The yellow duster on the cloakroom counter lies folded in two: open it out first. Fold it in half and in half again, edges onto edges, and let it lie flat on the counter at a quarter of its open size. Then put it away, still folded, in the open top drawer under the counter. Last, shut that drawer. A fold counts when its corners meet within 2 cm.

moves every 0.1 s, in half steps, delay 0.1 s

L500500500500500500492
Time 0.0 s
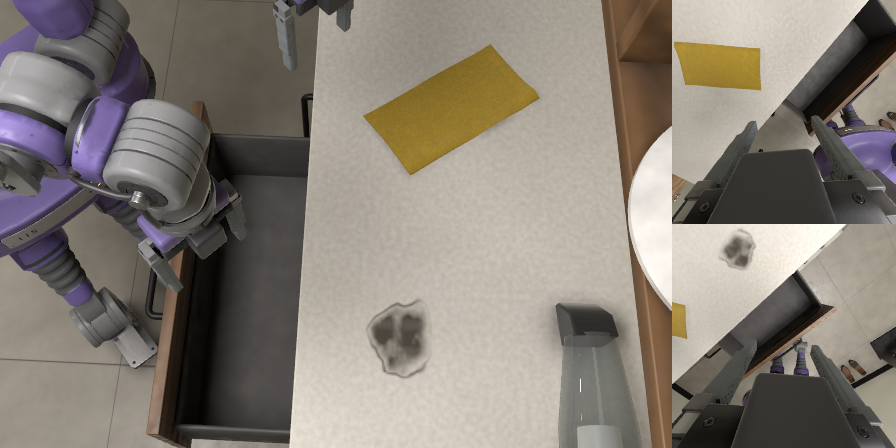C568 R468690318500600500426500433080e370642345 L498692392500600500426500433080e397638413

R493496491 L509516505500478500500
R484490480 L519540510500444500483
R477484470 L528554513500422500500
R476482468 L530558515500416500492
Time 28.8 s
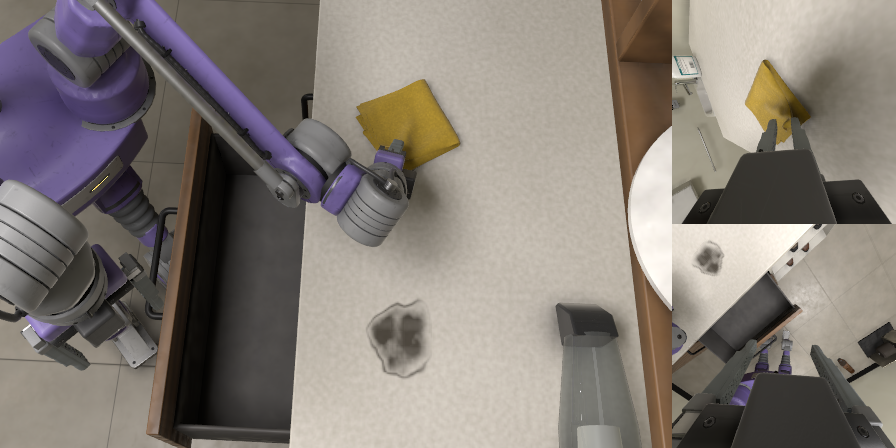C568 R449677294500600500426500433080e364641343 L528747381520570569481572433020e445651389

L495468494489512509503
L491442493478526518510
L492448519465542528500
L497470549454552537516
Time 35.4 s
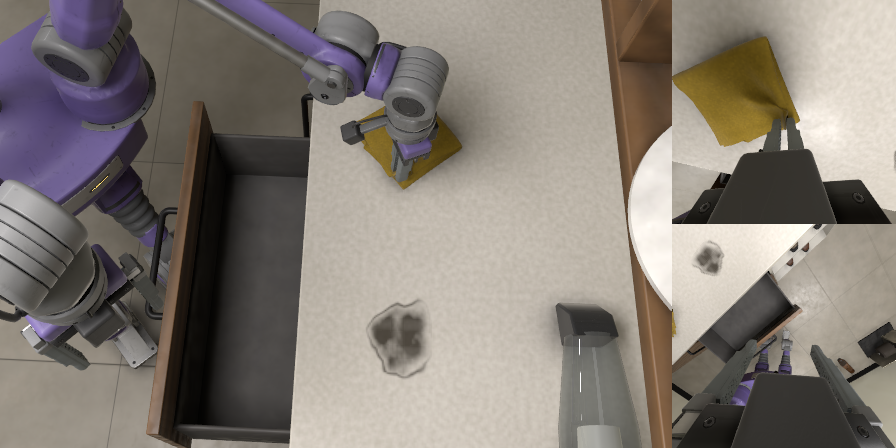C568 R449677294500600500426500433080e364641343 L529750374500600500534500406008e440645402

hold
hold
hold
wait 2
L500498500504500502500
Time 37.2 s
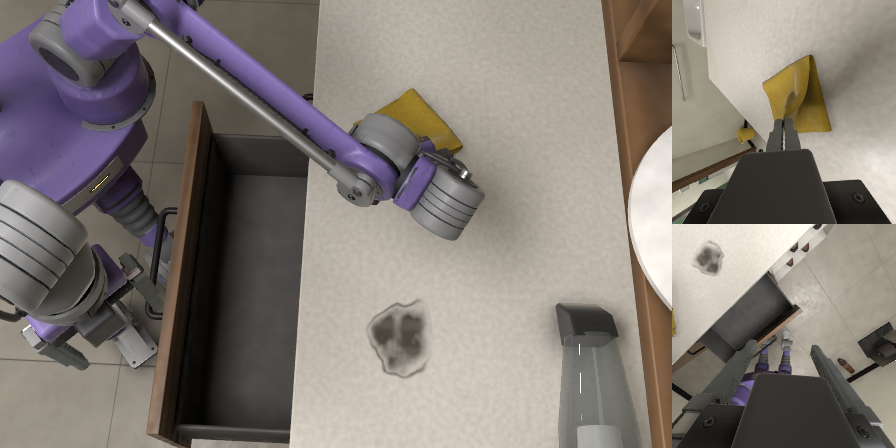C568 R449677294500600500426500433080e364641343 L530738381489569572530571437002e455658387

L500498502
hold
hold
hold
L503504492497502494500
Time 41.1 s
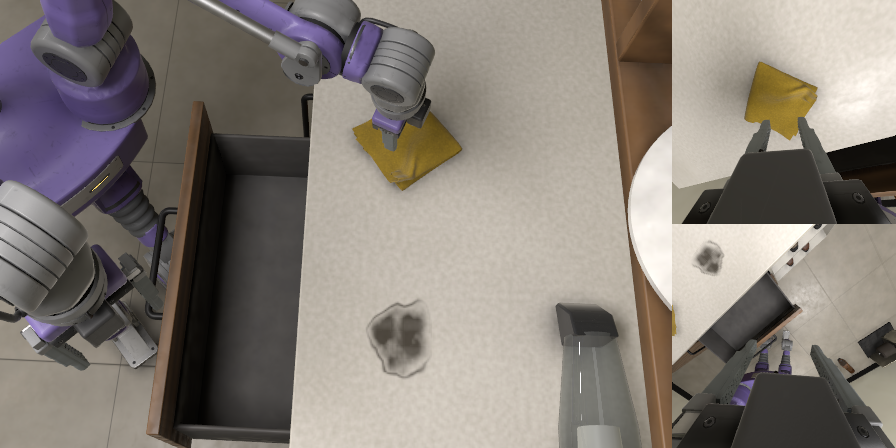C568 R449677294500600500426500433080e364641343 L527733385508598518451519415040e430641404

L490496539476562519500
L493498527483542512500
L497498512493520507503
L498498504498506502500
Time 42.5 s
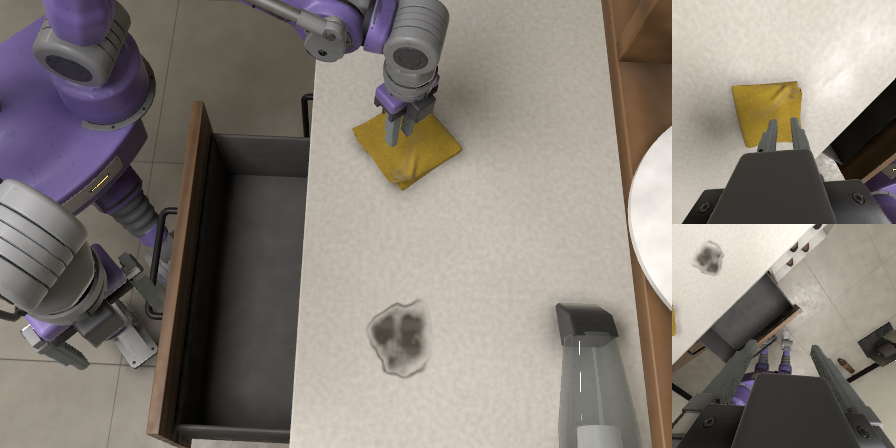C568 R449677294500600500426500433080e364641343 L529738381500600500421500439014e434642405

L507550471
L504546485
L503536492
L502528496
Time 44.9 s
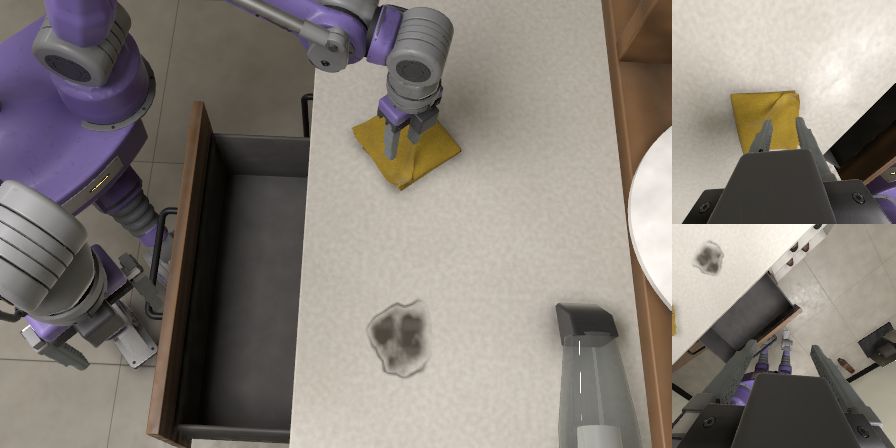C568 R449677294500600500426500433080e364641343 L528737381500600500421500439034e433642405

L487484548
L493490529
L498496514
L498500504
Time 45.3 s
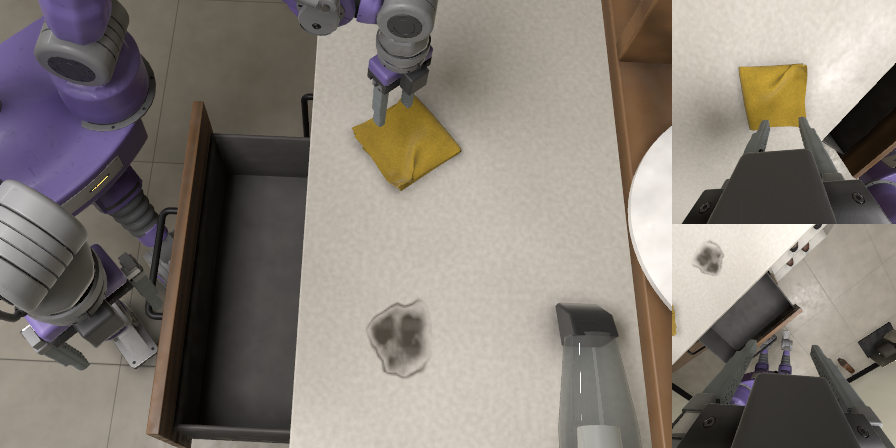C568 R449677294500600500426500433080e364641343 L526733391500600500421500439042e428640407

hold
hold
hold
L505528489
L510556479
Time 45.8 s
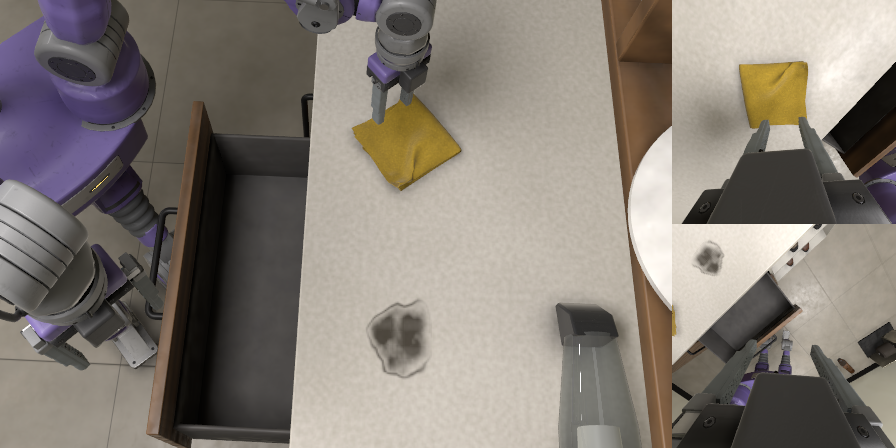C568 R449677294500600500426500433080e364641343 L525733392500600500421500439042e427640408

L511568475500498500500
L510564479
L505552487
L501542494
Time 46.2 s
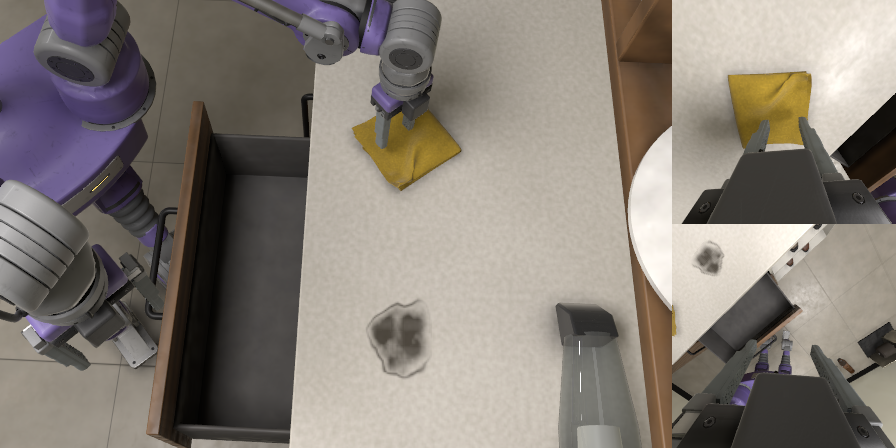C568 R449677294500600500426500433080e364641343 L527746387500600500421500439042e435642405

L500532496
L500522498
L500510500
L500510500500500500490
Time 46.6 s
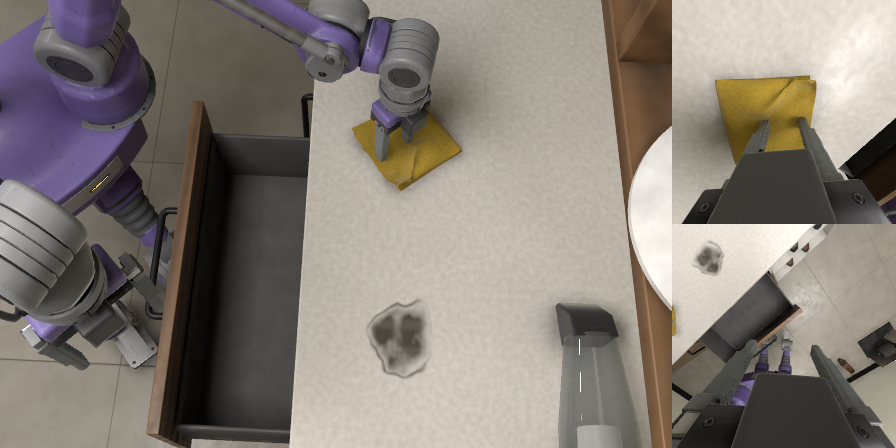C568 R449677294500600500426500433080e364641343 L528752387500600500421500439042e438643405

hold
L502508500500500500500
hold
L502508502502500498490
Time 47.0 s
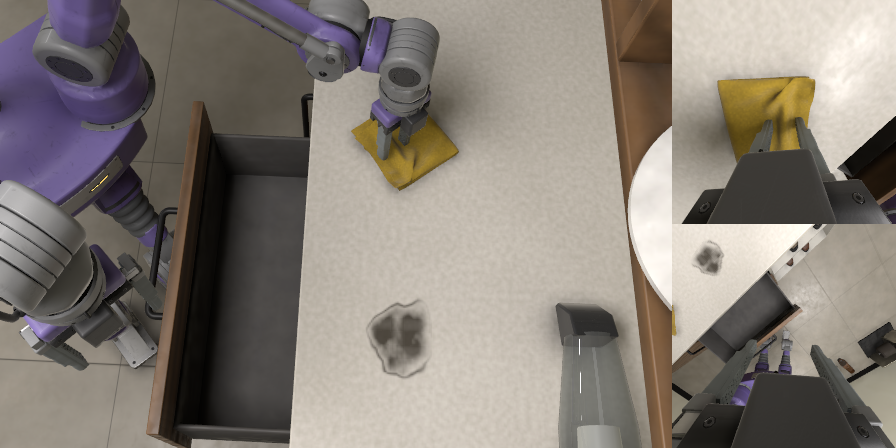C568 R449677294500600500426500433080e364641343 L527752386499600499421499439033e439644405

L502508502502500498490
L502508502502500500492
hold
hold
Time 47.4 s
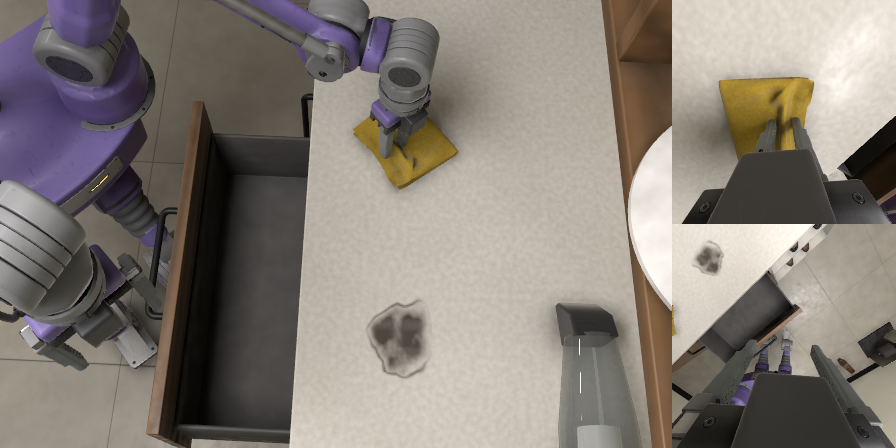C568 R449677294500600500426500433080e364641343 L527752386499600500421499439023e439644404

hold
L504508502500500498492
hold
hold
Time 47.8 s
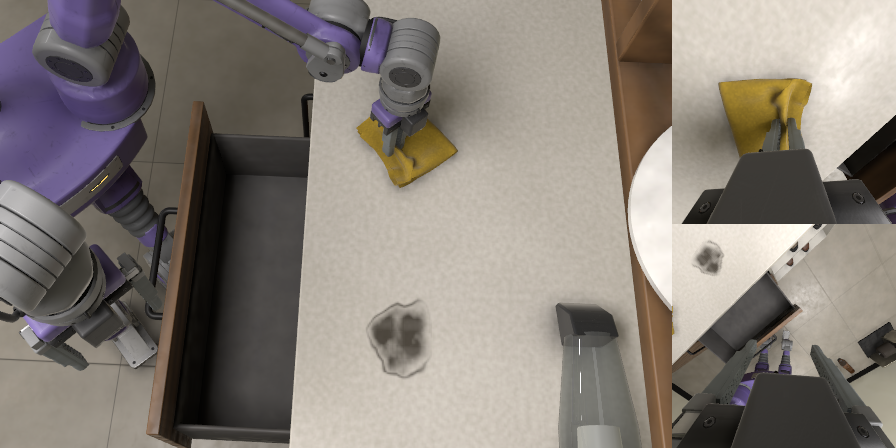C568 R449677294500600500426500433080e364641343 L527752386499600499421499439008e439644405

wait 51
L502506502
L504492504
L507478505
L504478504502500500495
L502486502
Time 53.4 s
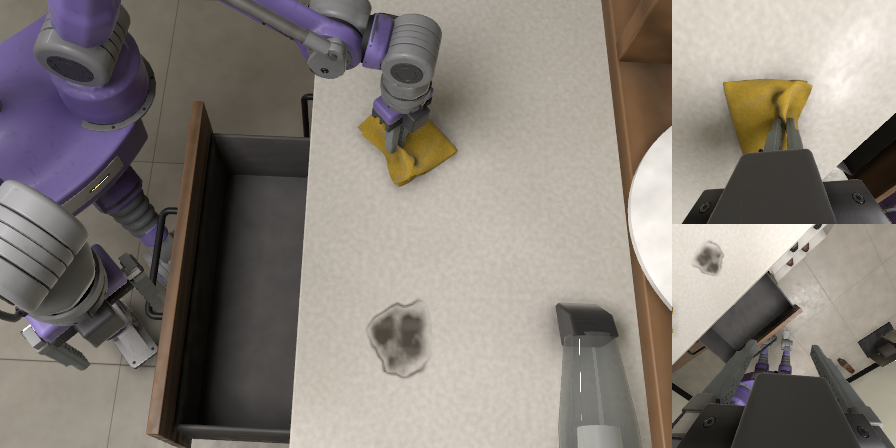C568 R449677294500600500426500433080e364641343 L528750387500600499421499439007e438643405

hold
hold
hold
hold
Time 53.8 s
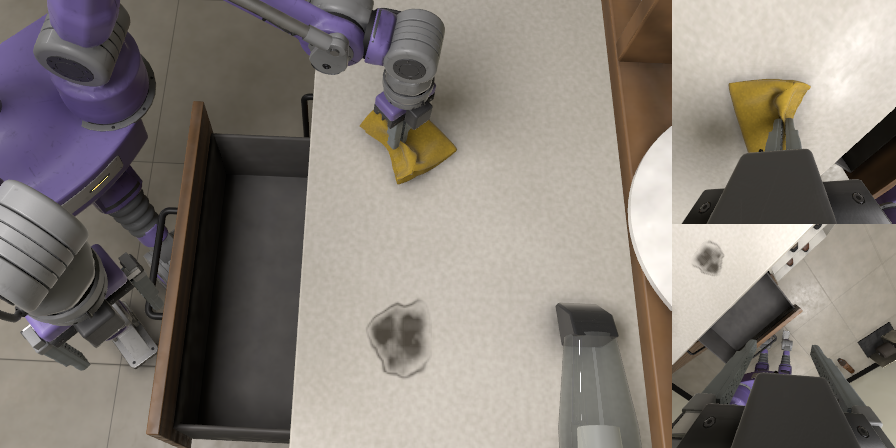C568 R449677294500600500426500433080e364641343 L528748387500600500421500439004e437643405

hold
L496452498500496498500
L487406491500492498500
L457406470500482500500
L428430447500470500500
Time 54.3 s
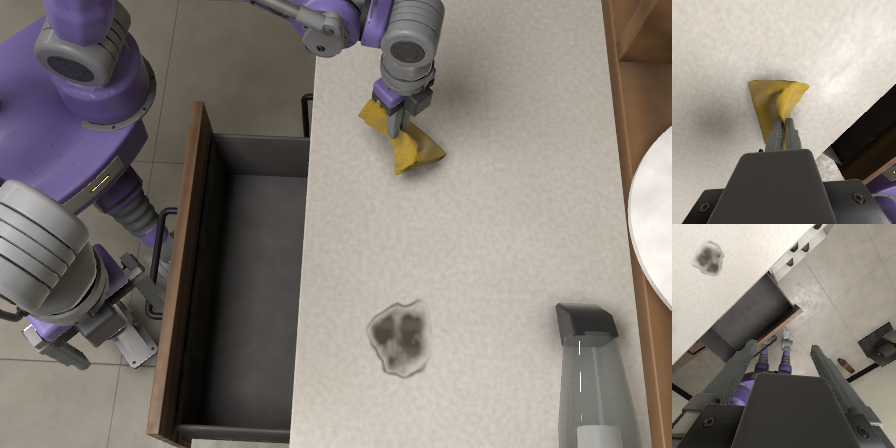C568 R449677294500600500426500433080e364641343 L526736386500600500424500435004e432641406

L415444435500464500500
L412456431498464500500
L410478427498462500500
L407498423498460502500
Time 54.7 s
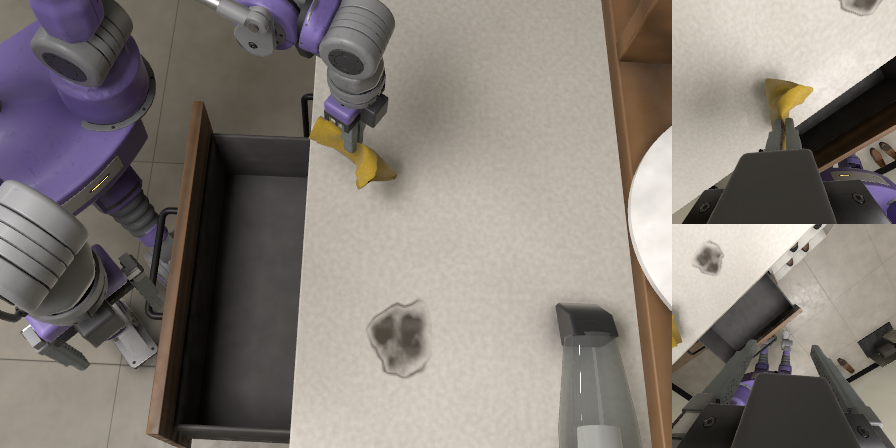C568 R449677294500600500426500433080e364641343 L508725371501600500443501418004e416638410

L409510419498460502500
L409518417498460502500
L409520419498460502500
L411524421498460502500
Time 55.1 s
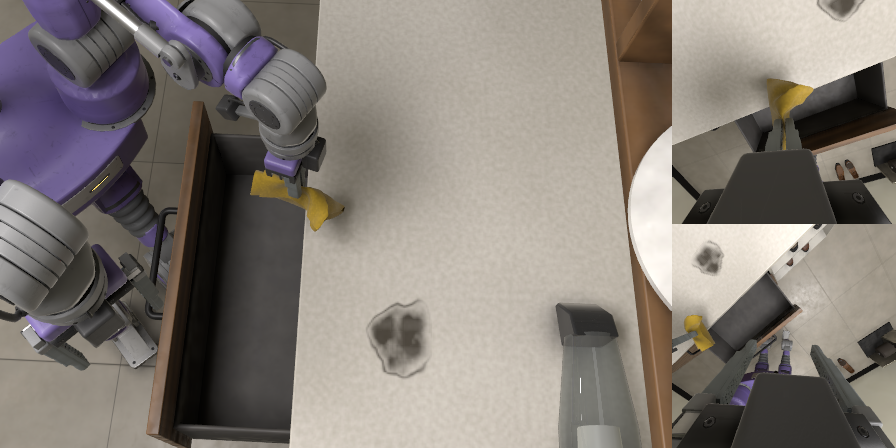C568 R449677294500600500426500433080e364641343 L488727354501600500470500405004e409637415

L420540428498464500500
L433562439496470500500
L460590462494482503500
L486612485494492503500
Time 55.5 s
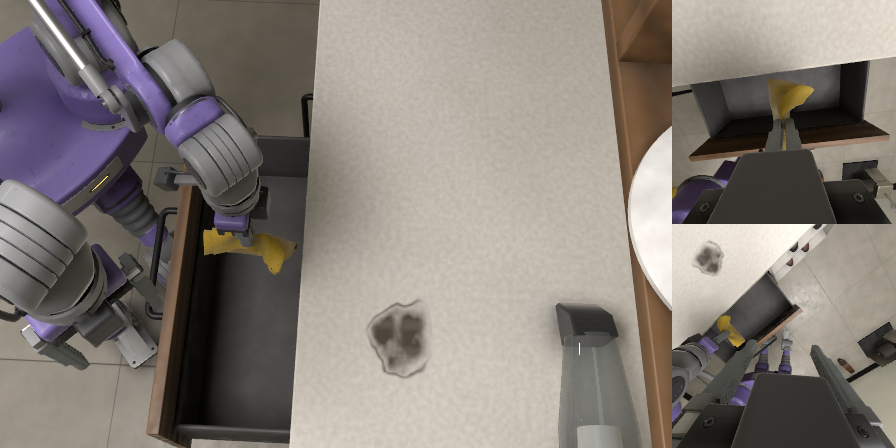C568 R449677294500600500426500433080e364641343 L472738340501600499494499400004e411637416

L500622498492498503500
L502622502492500501500
L500620502494500501500
L500620500494500501500
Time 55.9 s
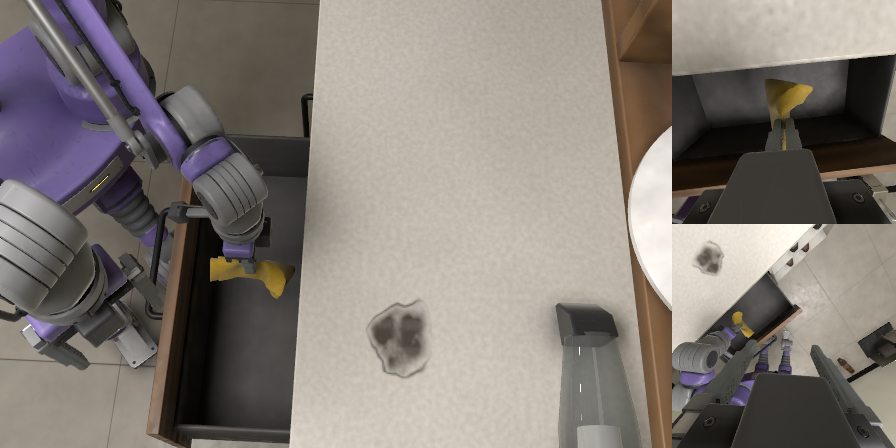C568 R449677294500600500426500433080e364641343 L472764339500600493495493400004e420639405

L500622500494500501500
L502620496490500501500
L500608478480500500500
L498594462474500501500
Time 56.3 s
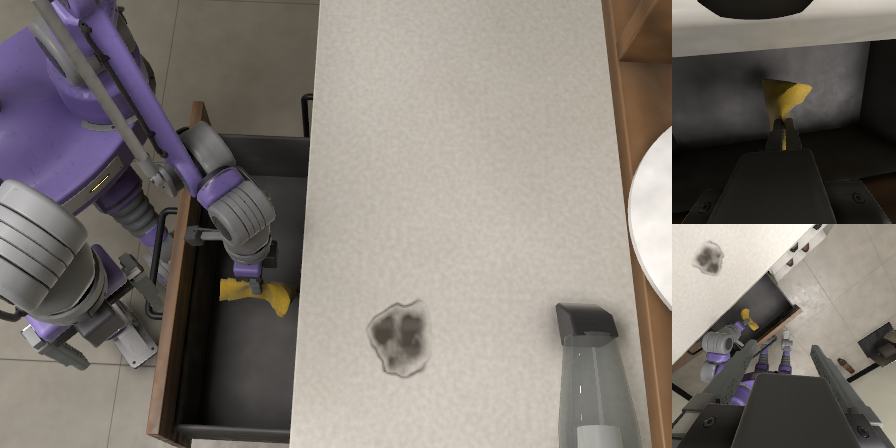C568 R449677294500600500426500433080e364641343 L472790338500599486495486401004e437648387

L496568448476500503500
L497546438480500502500
L496530442484500502500
L497520452488500501500
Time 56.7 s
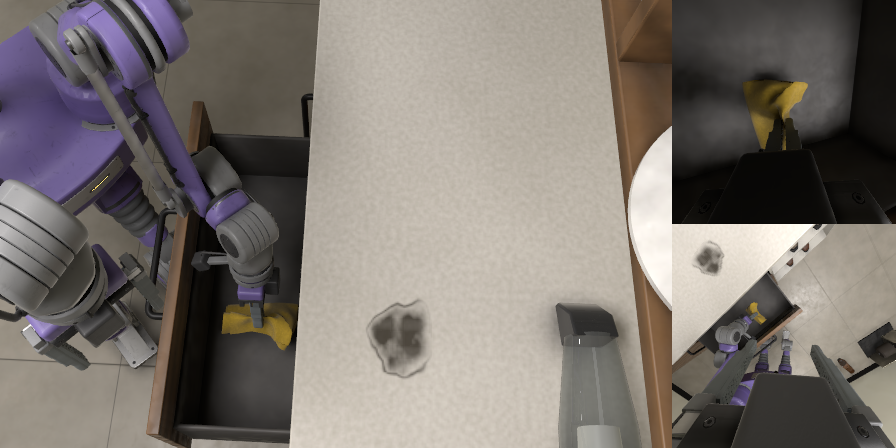C568 R449677294500600500426500433080e364641343 L471804327499595470495470405004e448661373

L499510470
L500504486496500500500
hold
L500500500
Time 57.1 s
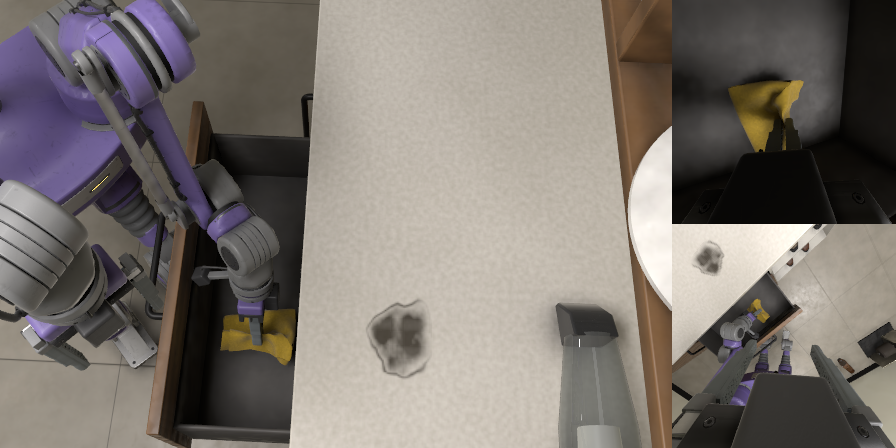C568 R449677294500600500426500433080e364641343 L471806321498594465495465406004e450665370

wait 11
L499510492502498500500
L500522484506498499500
L500528486514500499500
L499530492520500500500
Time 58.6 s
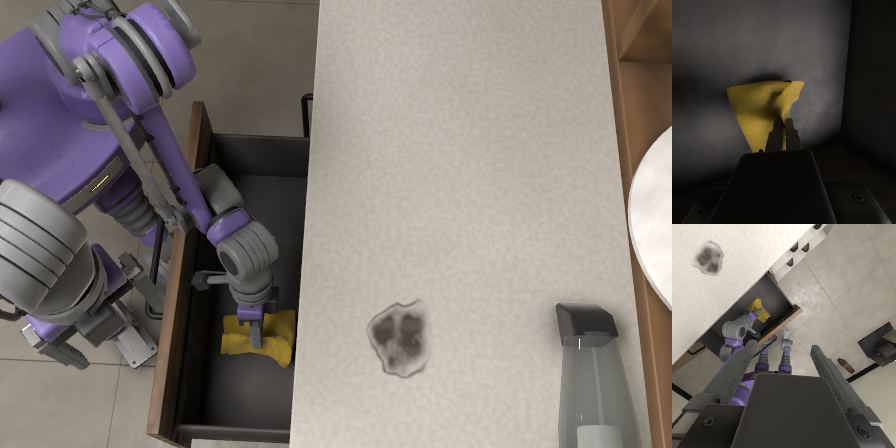C568 R449677294500600500426500433080e364641343 L471808320499594467496467406004e450667368

L500528502526500499500
L499524510530500499500
L500522514534500498500
L501520514532500499510
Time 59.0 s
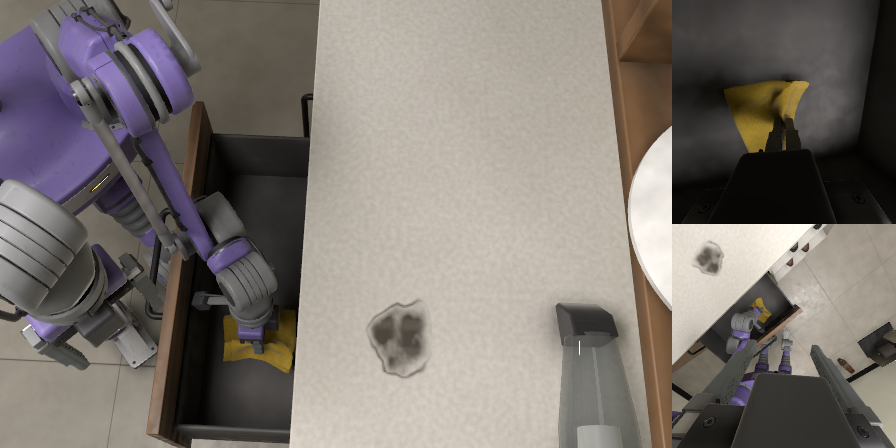C568 R449677294500600500426500433080e364641343 L471814320499599485496485401004e449671363

L501512508520500498500
hold
hold
L502502500500500500514
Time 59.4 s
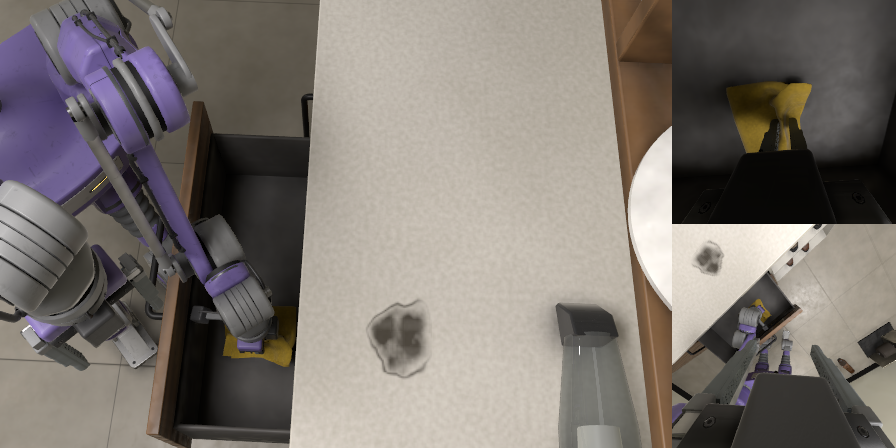C568 R449677294500600500426500433080e364641343 L471816322501600500496500400014e448674359

hold
hold
L500502500
L500502500500500500514
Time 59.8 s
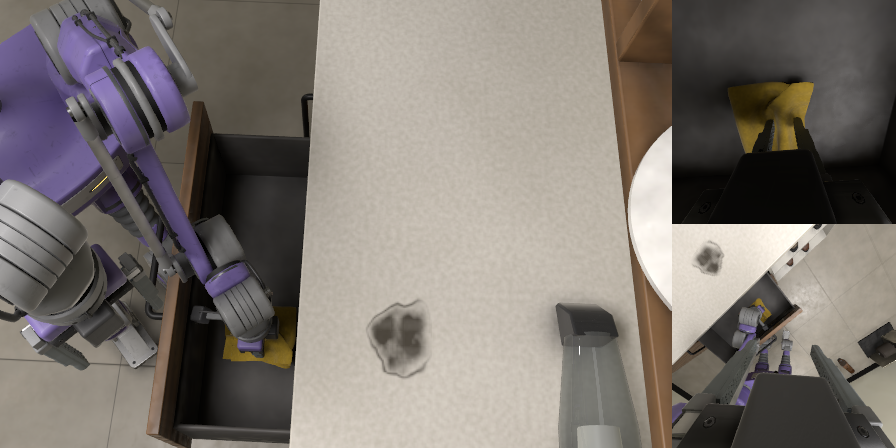C568 R449677294500600500426500433080e364641343 L471816322501600500496500400028e448674360

hold
hold
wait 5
L500462500
L496424504
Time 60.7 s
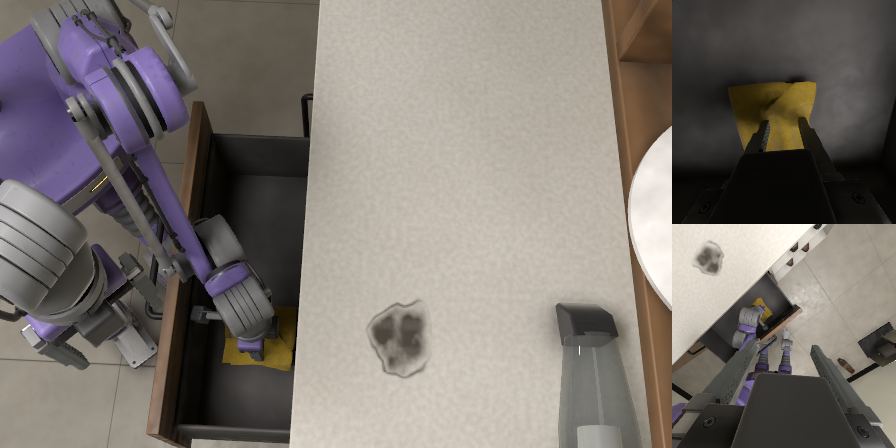C568 R449677294500600500426500433080e364641343 L471816322501600500496500400041e448674359

L491410513
L488414521
L488428521
L492448517
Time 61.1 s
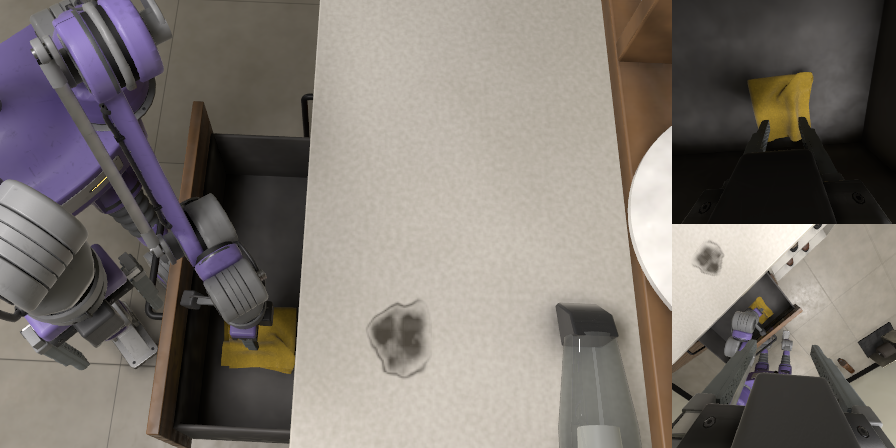C568 R449677294500600500426500433080e364641343 L470799324501600500496500400042e441660370

L495470509
L498486504
hold
L500500500
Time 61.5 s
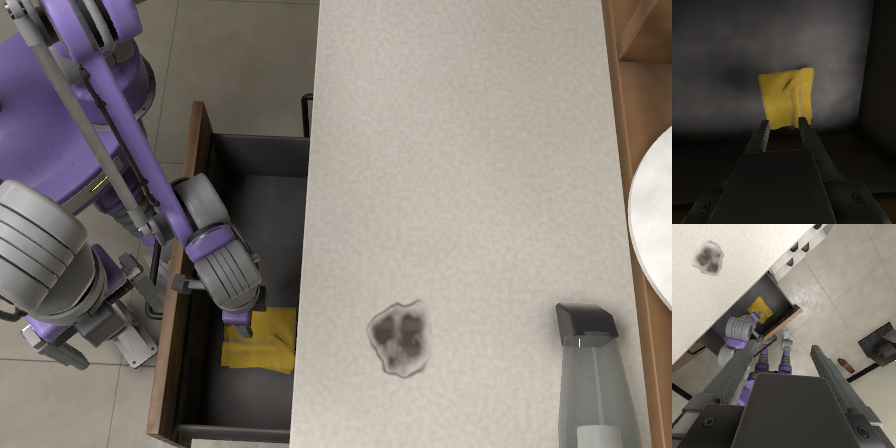C568 R449677294500600500426500433080e364641343 L468791327501600500496500400042e438654376

hold
hold
L500500498500468500495
L500498496500436500489
L500498496500424500500
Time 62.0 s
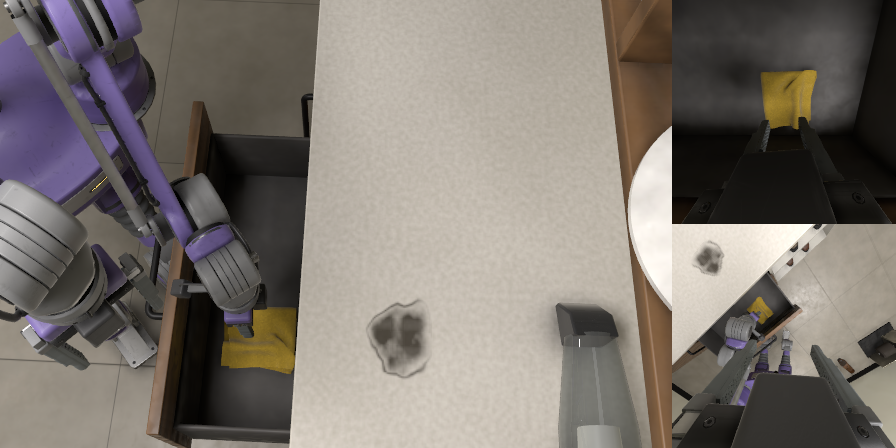C568 R449677294500600500426500433080e364641343 L468791326501600500512500401042e438654376

L500498496500422500486
L499500494500422502500
L497502494500422502495
L495508494500422502500
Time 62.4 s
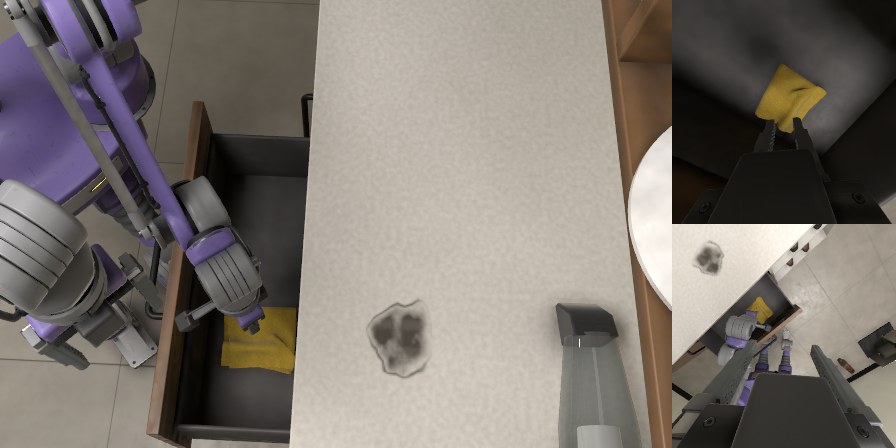C568 R449677294500600500426500433080e364641343 L468791325499600501564501423020e438654376

L493516491500424502496
L486534485503428506500
L482550482503432510500
L482552482503444510500
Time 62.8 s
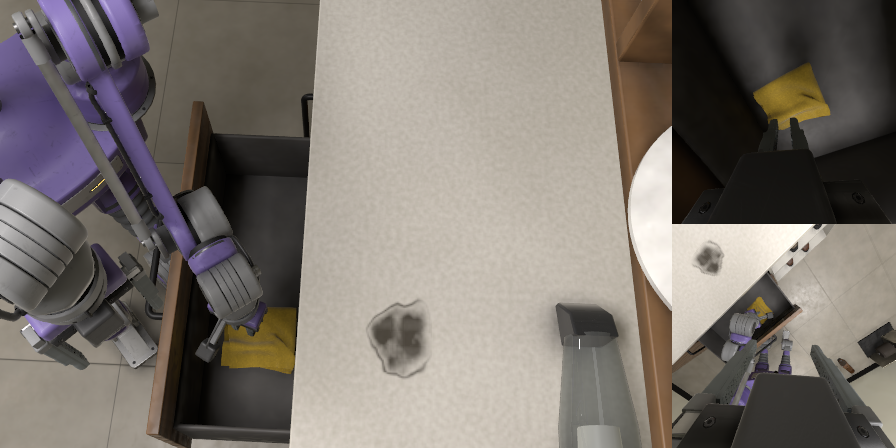C568 R449677294500600500426500433080e364641343 L466796323496600501595504469016e439657372

L482544486503460508500
L487528491500476504500
L496512496500488502497
hold
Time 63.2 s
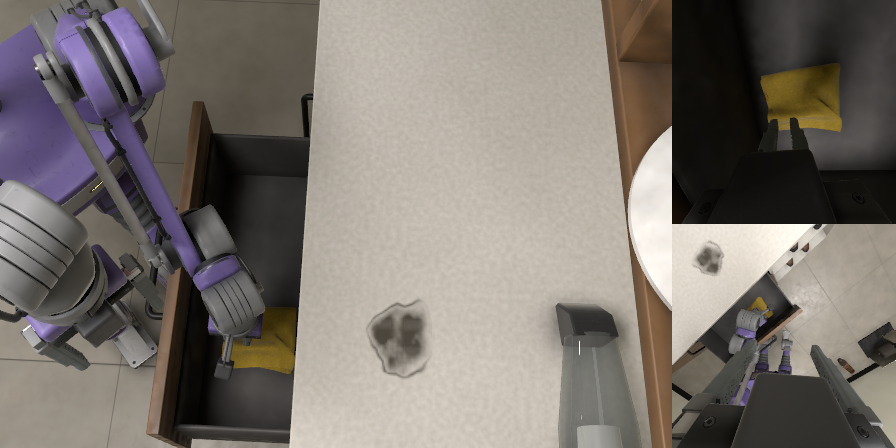C568 R449677294500600500426500433080e364641343 L463804320491600500599509495016e443664365

hold
L500500500
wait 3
L500514500
L500530500
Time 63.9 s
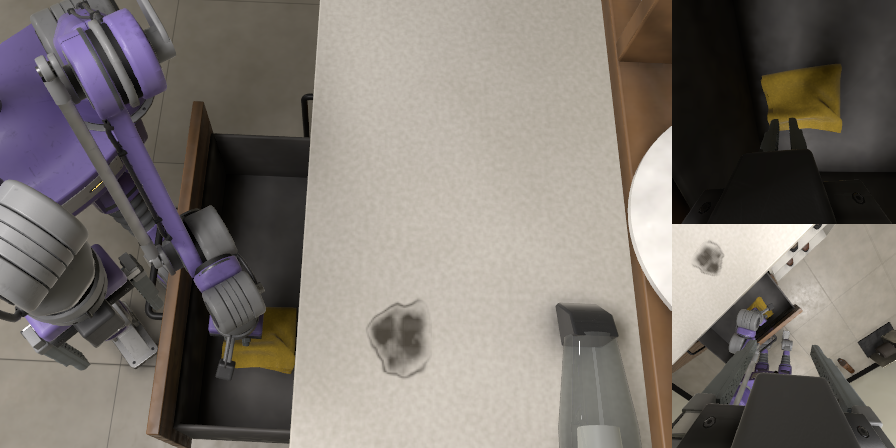C568 R449677294500600500426500433080e364641343 L463805320491600501599509496013e443665365

L500536496
L499534492
L499528490
L499524490
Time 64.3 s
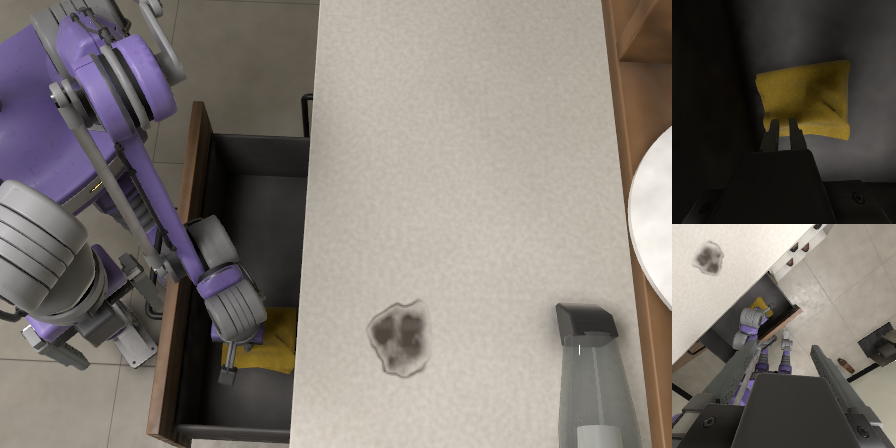C568 R449677294500600500426500433080e364641343 L463812319491600501599509496013e445670361

L499522490
L501518494
L500510498
L500506500498502500500
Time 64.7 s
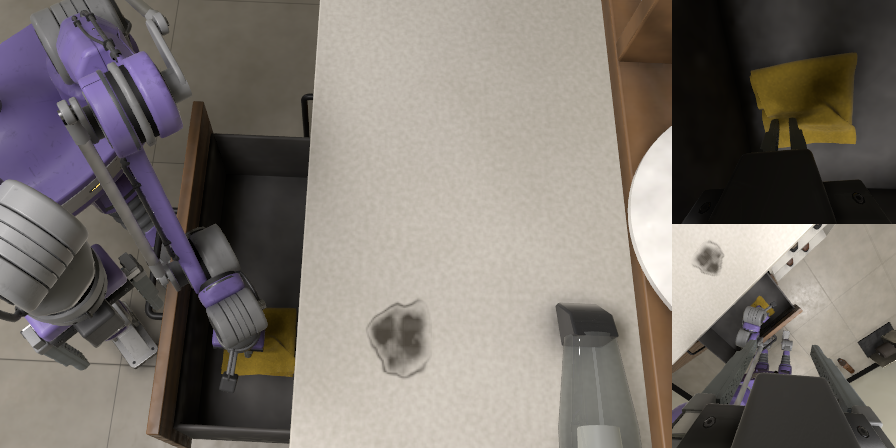C568 R449677294500600500426500433080e364641343 L463816317491600501599509496013e446674358

hold
L500500500500500500500
hold
hold
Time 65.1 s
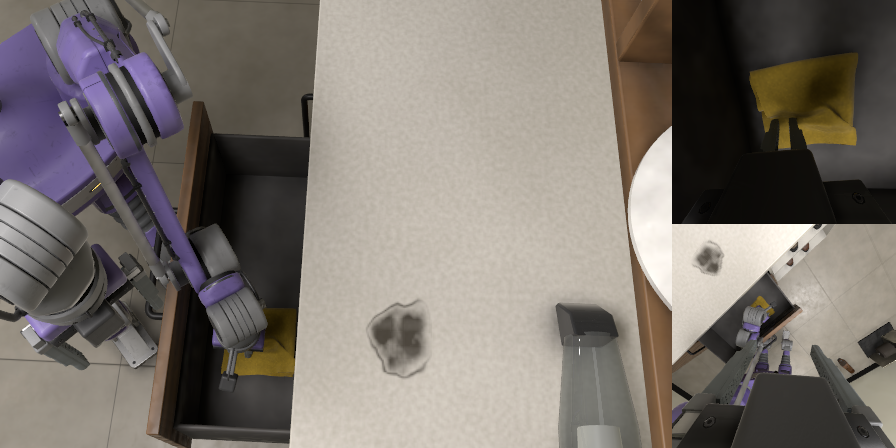C568 R449677294500600500426500433080e364641343 L463816317491600500599509495013e446674358

hold
L500496500
L500474502
L500450504
L501440510
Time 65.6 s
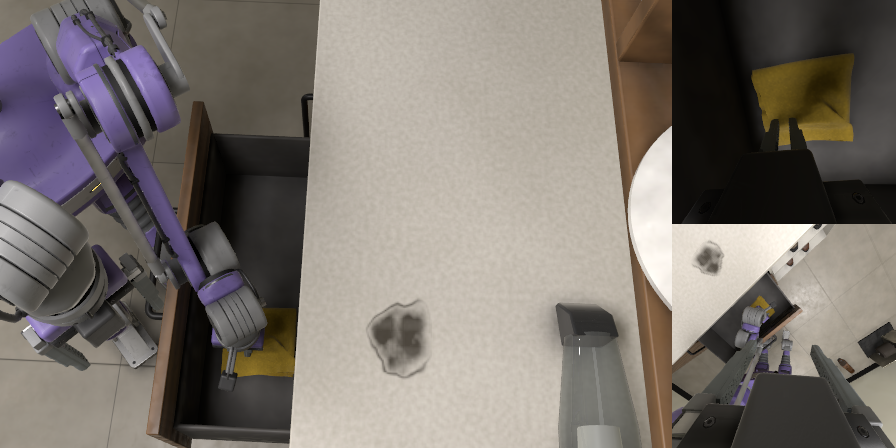C568 R449677294500600500426500433080e364641343 L463812318491600500599509495013e446673359

L502446516
L501464512
L503484506
L502496502
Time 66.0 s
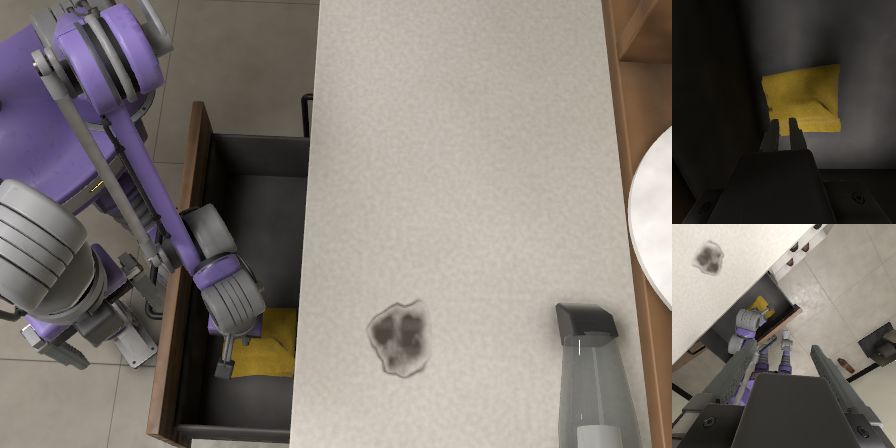C568 R449677294500600500426500433080e364641343 L463803320491600500599509495013e442663366

L500498500
hold
hold
L514502499498538498508
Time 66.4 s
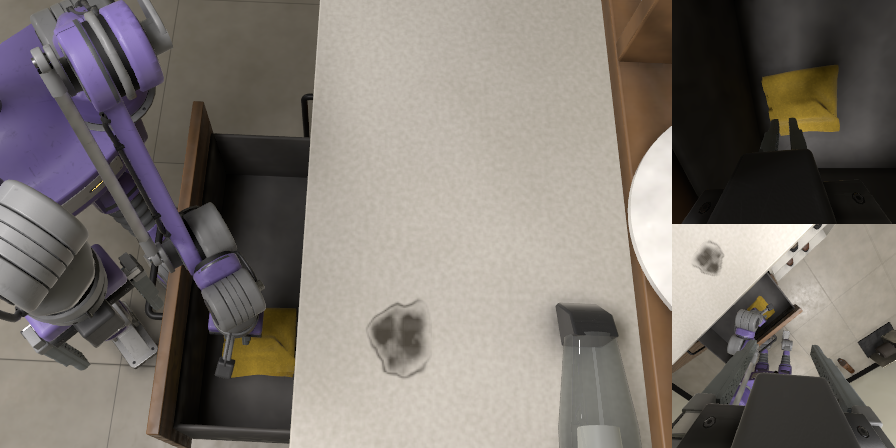C568 R449677294500600500426500433080e364641343 L463802320491600500599509495013e442663367

L528506495496578496515
L532508495495594494500
L527510493495594494511
L521512494496594496500
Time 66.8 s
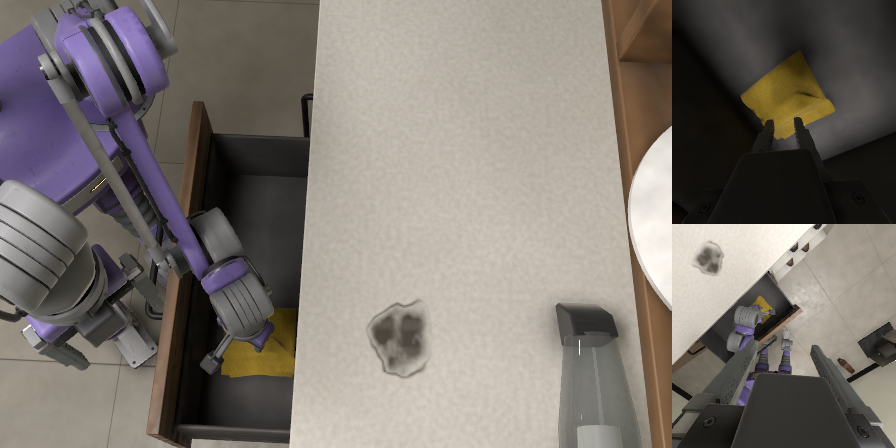C568 R449677294500600500426500433080e364641343 L468803319494600501583506444034e444664366

L515516494498594496505
L510522495495594494500
L504528496495590494503
L502538496498572496500
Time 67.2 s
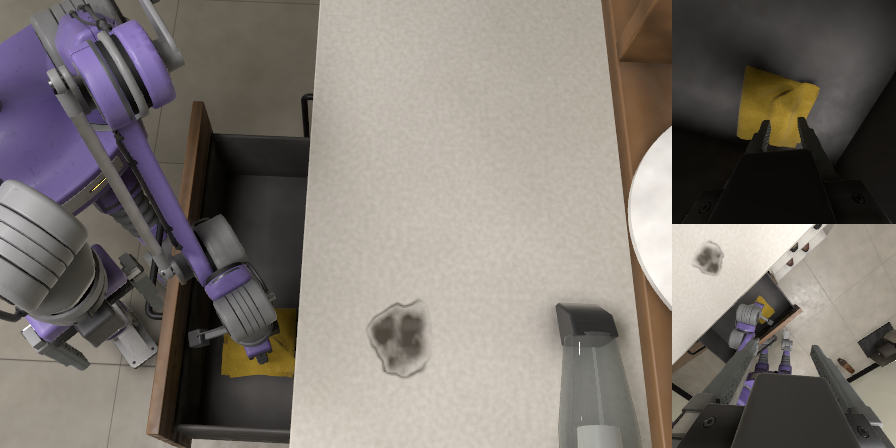C568 R449677294500600500426500433080e364641343 L471808318499600501527501404042e445667364

L500546496498552498500
L500542498498528500500
L500530500500508500491
L498516500
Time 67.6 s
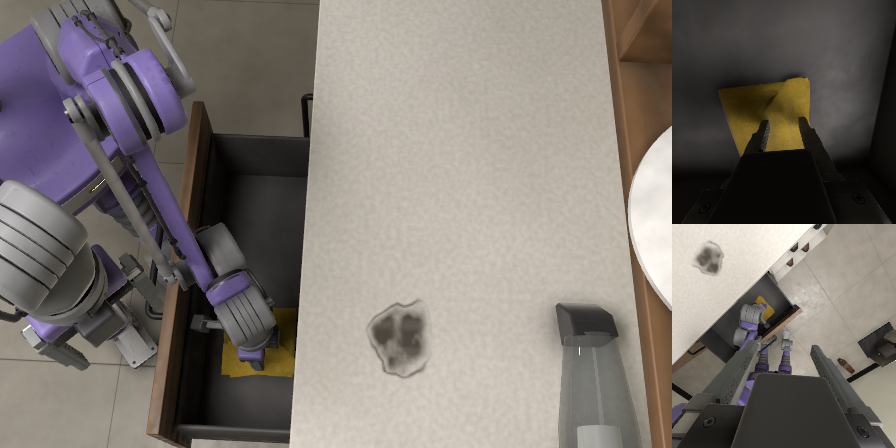C568 R449677294500600500426500433080e364641343 L471816317500600500495500400042e447674359

hold
hold
L500508500502500500490
L500508500502500500490
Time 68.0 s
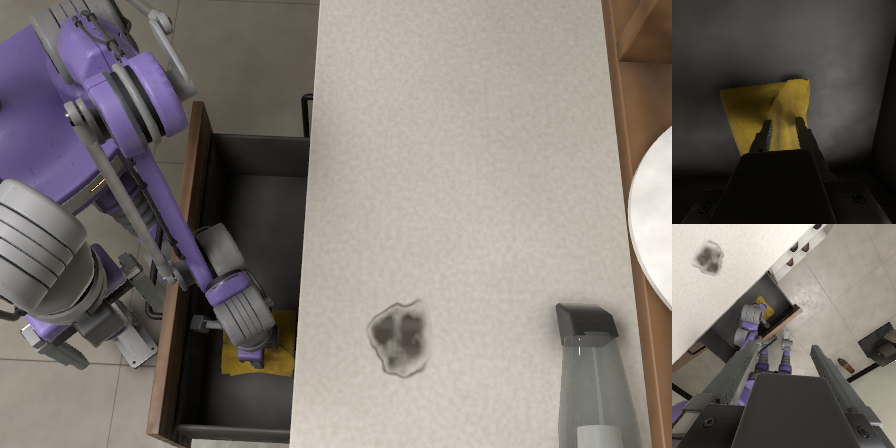C568 R449677294500600500426500433080e364641343 L471817317500600499495499400027e448675358

L500508500502500500491
hold
hold
hold
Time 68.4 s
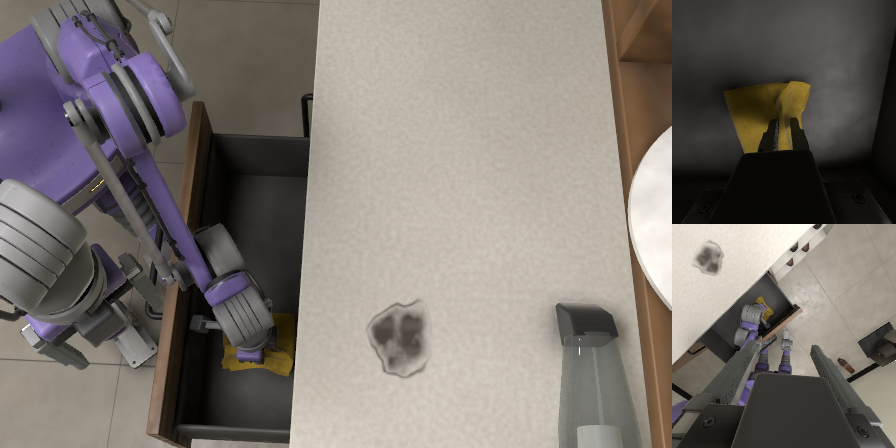C568 R449677294500600500426500433080e364641343 L471817317501600499495499400016e447675358

L502508502502498502492
hold
hold
hold
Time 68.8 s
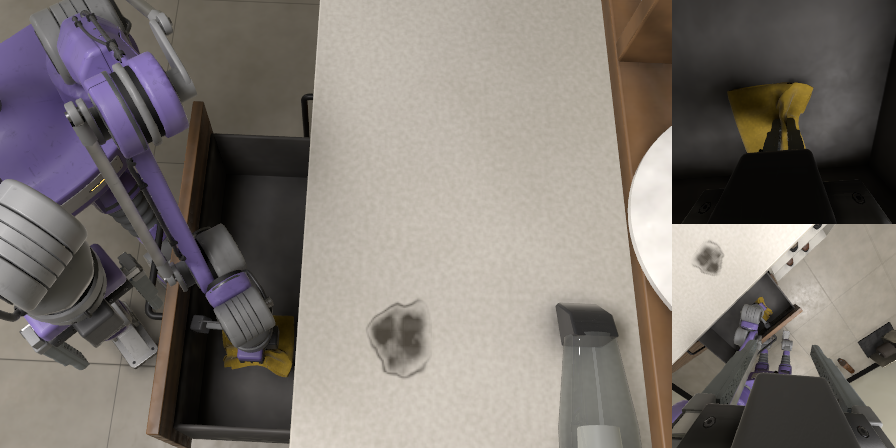C568 R449677294500600500426500433080e364641343 L471817317500600499495499400008e448675358

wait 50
L500506500500500498500
L500492500490500499500
L502476500480498500500
L502464496470498501500
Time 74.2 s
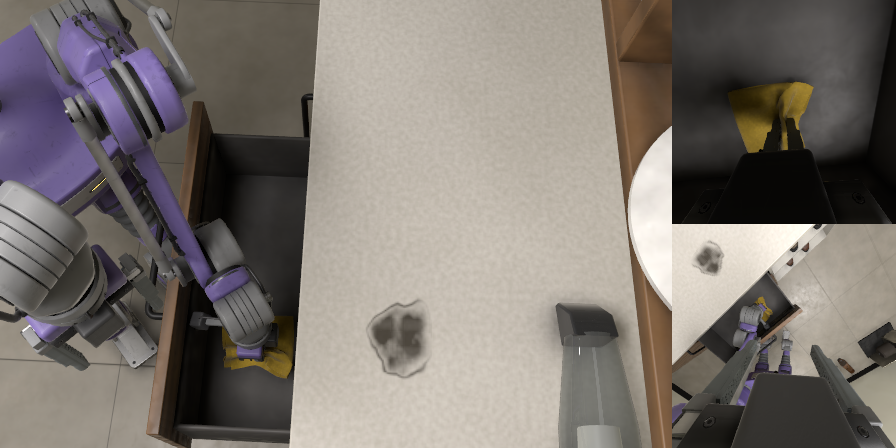C568 R449677294500600500426500433080e364641343 L471815317500600494495494400008e448674359

L499462492462500502500
L499466488462500502500
L499470488466500502500
L499480492476500503500
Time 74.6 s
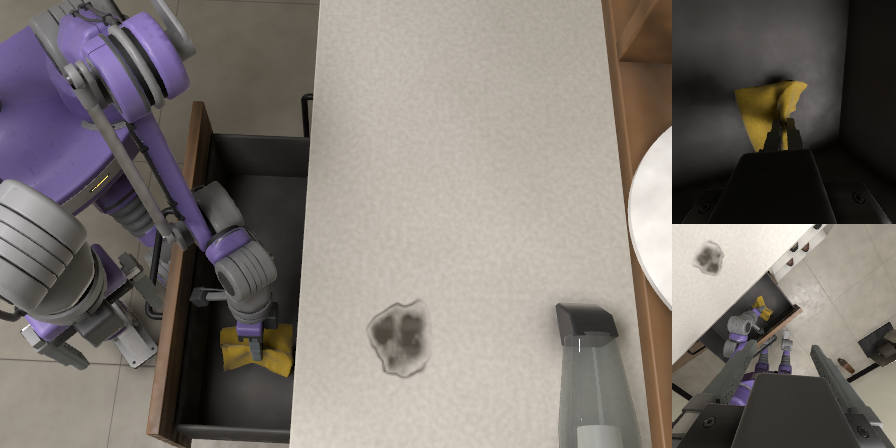C568 R449677294500600500426500433080e364641343 L471808315499595469496469405008e448667366

L500490496488500501500
hold
hold
hold
hold
